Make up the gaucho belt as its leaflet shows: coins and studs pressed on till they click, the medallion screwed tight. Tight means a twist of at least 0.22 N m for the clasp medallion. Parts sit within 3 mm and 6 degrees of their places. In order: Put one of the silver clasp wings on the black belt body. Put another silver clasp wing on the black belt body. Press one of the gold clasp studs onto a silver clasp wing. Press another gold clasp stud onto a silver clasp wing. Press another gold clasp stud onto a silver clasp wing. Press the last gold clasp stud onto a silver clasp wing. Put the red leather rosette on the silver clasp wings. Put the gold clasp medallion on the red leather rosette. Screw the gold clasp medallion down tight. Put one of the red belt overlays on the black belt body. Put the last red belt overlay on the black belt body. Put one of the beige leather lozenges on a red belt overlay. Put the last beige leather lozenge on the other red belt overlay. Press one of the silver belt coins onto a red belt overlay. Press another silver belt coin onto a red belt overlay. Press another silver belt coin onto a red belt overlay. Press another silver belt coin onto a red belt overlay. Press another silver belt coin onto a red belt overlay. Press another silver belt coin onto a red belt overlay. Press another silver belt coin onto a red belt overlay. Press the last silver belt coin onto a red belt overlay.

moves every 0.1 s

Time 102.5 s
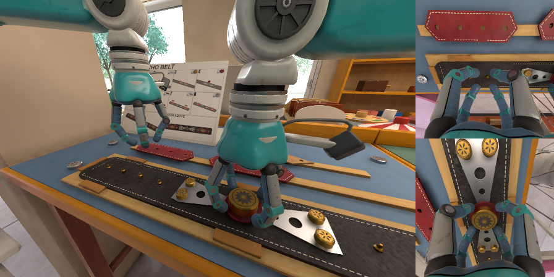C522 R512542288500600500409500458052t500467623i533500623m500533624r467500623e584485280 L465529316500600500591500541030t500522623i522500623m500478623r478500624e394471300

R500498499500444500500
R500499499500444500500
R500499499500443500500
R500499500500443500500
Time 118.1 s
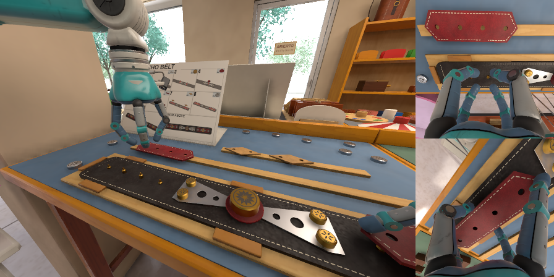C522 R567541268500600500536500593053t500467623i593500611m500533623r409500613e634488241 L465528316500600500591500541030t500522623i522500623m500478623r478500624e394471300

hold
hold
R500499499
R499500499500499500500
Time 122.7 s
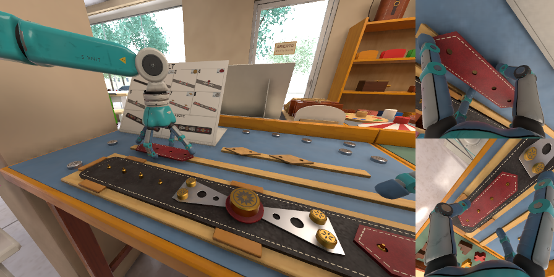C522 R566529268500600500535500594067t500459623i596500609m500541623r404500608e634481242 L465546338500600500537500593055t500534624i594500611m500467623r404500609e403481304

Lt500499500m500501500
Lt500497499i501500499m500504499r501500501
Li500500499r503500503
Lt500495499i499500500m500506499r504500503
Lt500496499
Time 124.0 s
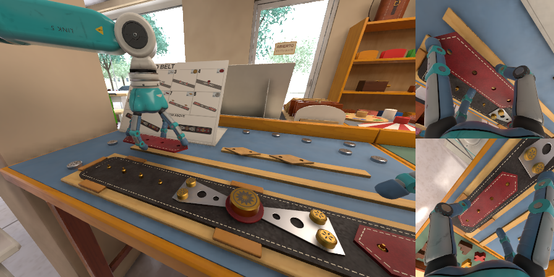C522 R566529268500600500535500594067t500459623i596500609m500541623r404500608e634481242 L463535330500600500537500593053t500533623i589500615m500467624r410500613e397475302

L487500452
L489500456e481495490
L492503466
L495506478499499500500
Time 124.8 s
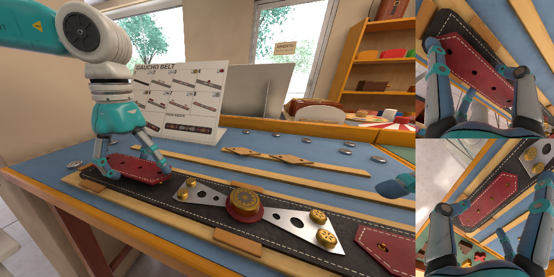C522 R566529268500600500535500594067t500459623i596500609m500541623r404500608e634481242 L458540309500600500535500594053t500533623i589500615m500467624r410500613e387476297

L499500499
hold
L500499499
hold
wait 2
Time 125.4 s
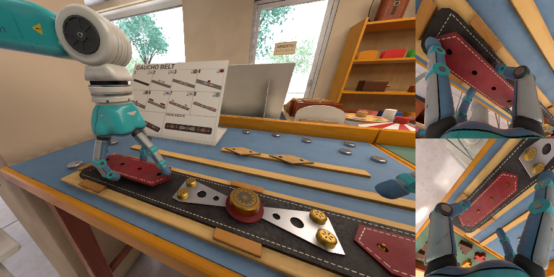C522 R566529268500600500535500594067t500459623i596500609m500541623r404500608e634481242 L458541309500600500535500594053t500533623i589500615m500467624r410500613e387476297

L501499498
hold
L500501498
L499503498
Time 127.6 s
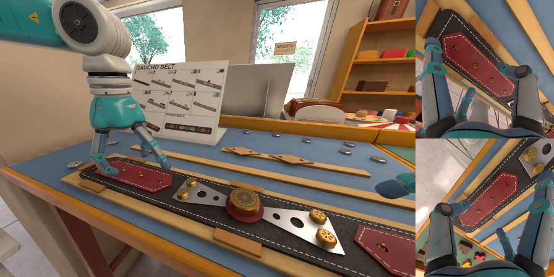C522 R566529268500600500535500594067t500459623i596500609m500541623r404500608e634481242 L459537309500600500535500594060t500537623i589500615m500464624r410500613e388475297

L517487508501496500500t500504500i505500496m500494500r496500497
L528494515500494500500t500502500i506500495r496500497
L539497520500493500500m500499499r496500497
L546497522500492500500i504500497
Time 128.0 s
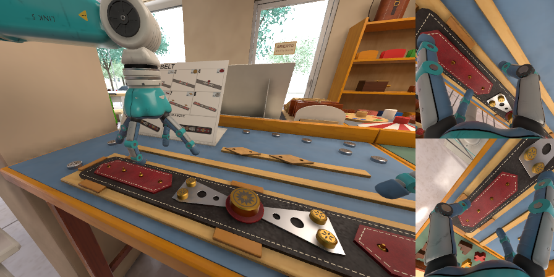C522 R566529267500600500535500594067t500459623i596500609m500541623r404500608e634481242 L472535316500600500526500596067t500540623i594500610m500460624r405500610e398475302

L549498521500491500500
L549499521500490500500r499500499
L550499521501490500500
L553499522501491499500
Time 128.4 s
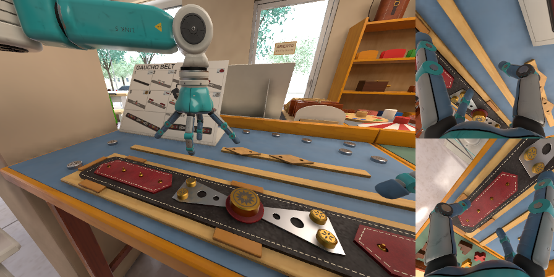C522 R566529267500600500535500594067t500459623i596500609m500541623r404500608e634481242 L494535326499600500512500599067t500540623i596500609m500460623r404500609e421477308

L554498524501491499500
L551497524501491500500
L547498522501491500500
L542499520501492500500
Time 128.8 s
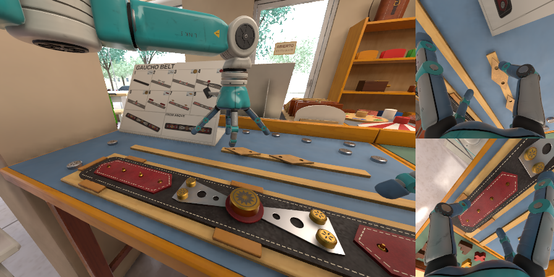C522 R566529268500600500535500594067t500459623i596500609m500541623r404500608e634481242 L515535336499600499499501600067t500540623i596500609m500460623r404500608e446478307

L530502513501494499500
L517503505
L507502502
L503500501501499500500
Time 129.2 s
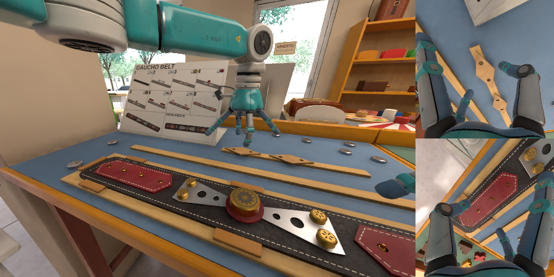C522 R566529268500600500535500594067t500459623i596500609m500541623r404500608e634481242 L522536339500600500495500600067t500540623i596500609m500460623r404500608e459478303

hold
L500498499500500500500
hold
L500498499
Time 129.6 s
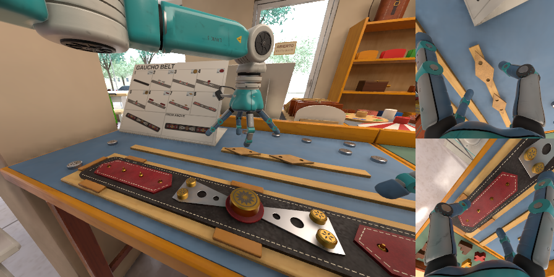C522 R566529268500600500535500594067t500459623i596500609m500541623r404500608e634481242 L522536339500600500494500600067t500540623i596500609m500460623r404500608e459478303

L500500499t500496500m500504500
L500509497t500495500m500505500
L499519496t500495500
L499521497t500495500m500505500
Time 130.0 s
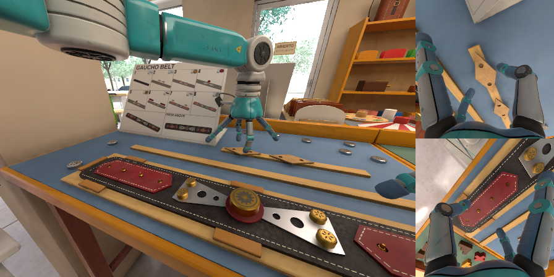C522 R566529268500600500535500594067t500459623i596500609m500541623r404500608e634481242 L522541338500600500495500600059t500536623i596500609m500464623r404500608e459481303

L500517498t500494500m500505500
L501509499t500494500m500505500
L501503498t500494500m500505500
Lt500494500m500505500
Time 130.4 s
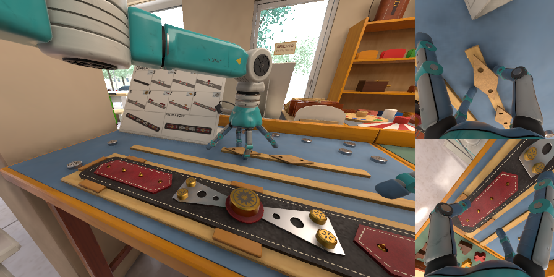C522 R566529267500600500535500594067t500459623i596500609m500541623r404500608e634481242 L522546338500600500495500600047t500529623i596500609m500469623r404500608e460484302

Lt500494500m500505500
Lt500494500m500505500
Lt500497500m500505500
Lt500497499m500504499r502500501
Li498500501r504500503
Li498500502r504500503
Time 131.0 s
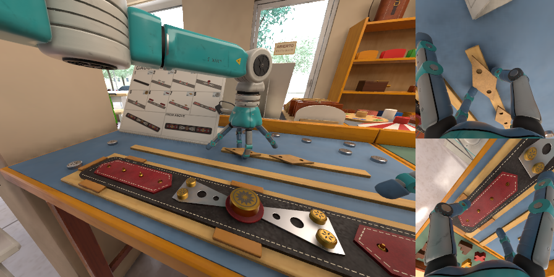C522 R566529268500600500535500594067t500459623i596500609m500541623r404500608e634481242 L522546338500600500494500600039t500525624i595500610m500472624r406500610e460484302

Li497500503r502500502
L500497500i496500503
L499491499i498500502r502500502
L499484499
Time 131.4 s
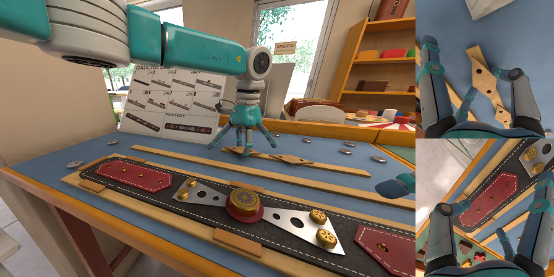C522 R566529267500600500535500594067t500459623i596500609m500541623r404500608e634481242 L522545338500600500495500600039t500525624i592500613m500472623r407500611e459483302

L499477499i498500501r503500502
L498473498t500498499i499500500
L490478495
L481487491i499500500
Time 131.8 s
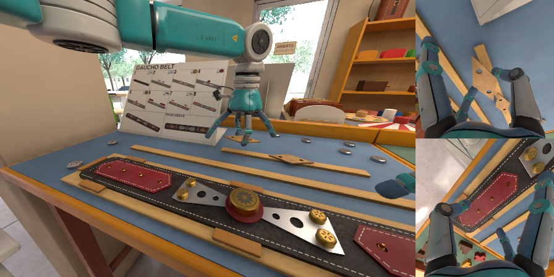C522 R566529268500600500535500594067t500459623i596500609m500541623r404500608e634481242 L519536336500600500495500600039t500525623i591500613m500472623r411500614e456478304

L468495487
L460499484
L454500481
L452499479
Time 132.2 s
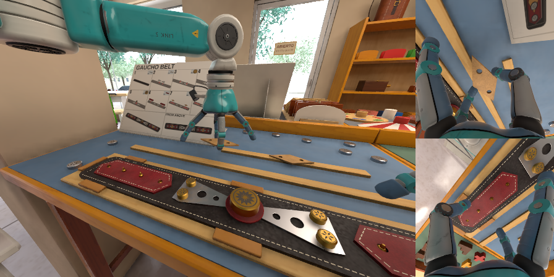C522 R566529267500600500535500594067t500459623i596500609m500541623r404500608e634481242 L502536329500600501494499600039t500525623i589500613m500472623r411500614e435478308

L451499479
L452499479
L454499479
L455499479
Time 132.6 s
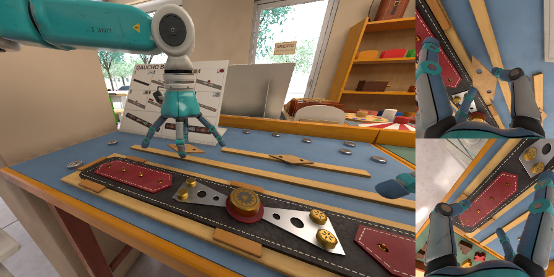C522 R566529268500600500535500594067t500459623i596500609m500541623r404500608e634481242 L482536320500600501494499600039t500525623i589500613m500472623r411500614e413477307

L453498478
L452496478
L457496480
L464498483
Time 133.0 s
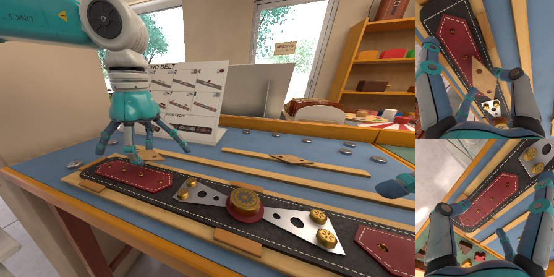C522 R566529268500600500535500594067t500459623i596500609m500541623r404500608e634481242 L465536313500600501494499600039t500525623i589500613m500472623r411500614e393475300

L475504488
L486509493e488500493
L494509497
L499505499
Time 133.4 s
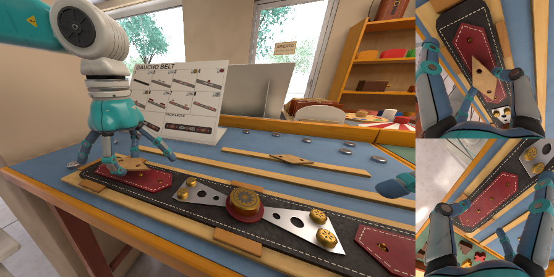C522 R566529268500600500535500594067t500459623i596500609m500541623r404500608e634481242 L457539309500600500494500600039t500525623i589500613m500472623r411500614e387475296

L500503499
L501501499
L501500500
L501500500
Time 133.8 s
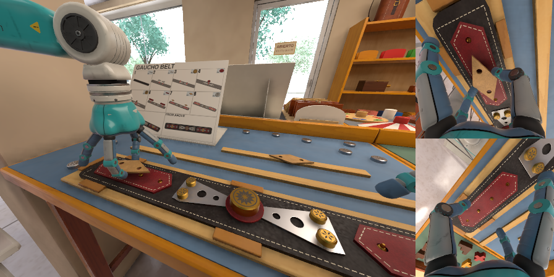C522 R566529268500600500535500594067t500459623i596500609m500541623r404500608e634481242 L457540309500600500494500600039t500525623i589500613m500472623r411500614e387476297

hold
hold
hold
hold
L500499499
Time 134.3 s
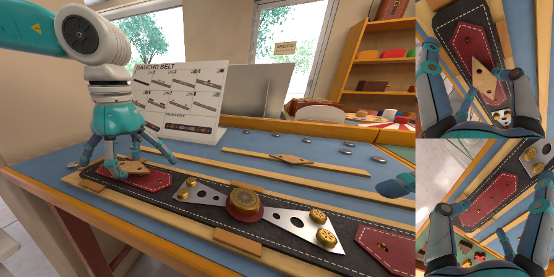C522 R566529268500600500535500594067t500459623i596500609m500541623r404500608e634481242 L458541309500600500494500600039t500525623i589500613m500472623r411500614e387476297

L499500499500499500500
L499501499
L500501500
L501502500
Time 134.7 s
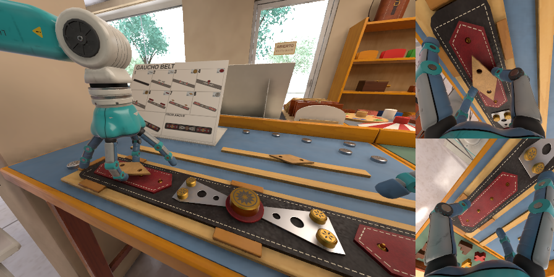C522 R566529268500600500535500594067t500459623i596500609m500541623r404500608e634481242 L457542309500600500494500600039t500525623i589500613m500472623r411500614e387476297

L500502500
L499501500
hold
hold
